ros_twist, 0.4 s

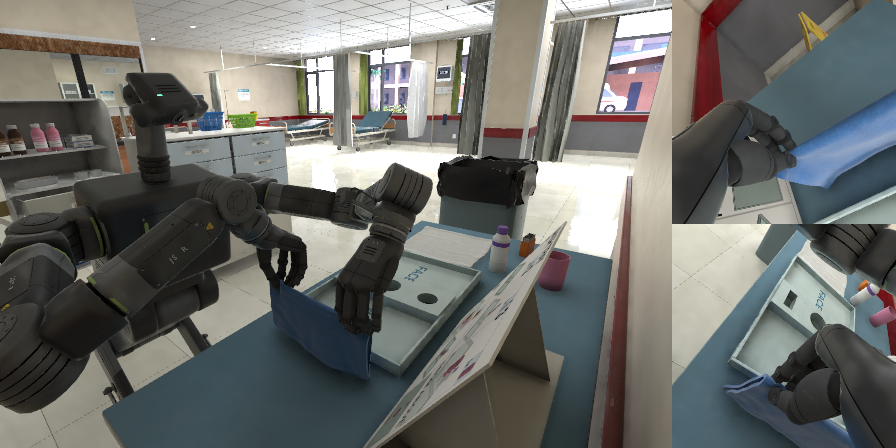R 390 61 133, 0 -1 -100, 0 100 -1, 0, tips 17 36 124, 22 51 126, 2 47 125, -12 47 122, -28 49 109. L 589 52 135, 0 0 -100, 0 100 0, 0, tips 17 -49 124, 24 -63 126, 4 -62 124, -12 -57 122, -27 -59 109. Base. Camera 862 -322 465, -61 72 -34, 77 64 -3

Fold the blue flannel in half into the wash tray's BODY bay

right_twist: {linear: {x: -0.001, y: 0.201, z: -0.025}, angular: {x: 0.00, y: 0.00, z: 0.00}}
right_gripper: {position: 0.000}
right_thumb: {thumb_x: 0.000, thumb_y: 0.000, thumb_z: 0.000}
right_index: {index_x: 0.000, index_y: 0.000, index_z: 0.000}
right_middle: {middle_x: 0.000, middle_y: 0.000, middle_z: 0.000}
right_ring: {ring_x: 0.000, ring_y: 0.000, ring_z: 0.000}
right_little: {little_x: 0.000, little_y: 0.000, little_z: 0.000}
left_twist: {linear: {x: -0.002, y: 0.206, z: -0.023}, angular: {x: 0.00, y: 0.00, z: 0.00}}
left_gripper: {position: 0.000}
left_thumb: {thumb_x: 0.000, thumb_y: 0.000, thumb_z: 0.000}
left_index: {index_x: 0.000, index_y: 0.000, index_z: 0.000}
left_middle: {middle_x: 0.000, middle_y: 0.000, middle_z: 0.000}
left_ring: {ring_x: 0.000, ring_y: 0.000, ring_z: 0.000}
left_little: {little_x: 0.000, little_y: 0.000, little_z: 0.000}
cmd_vel: {linear: {x: 0.000, y: 0.000}, angular: {z: 0.000}}
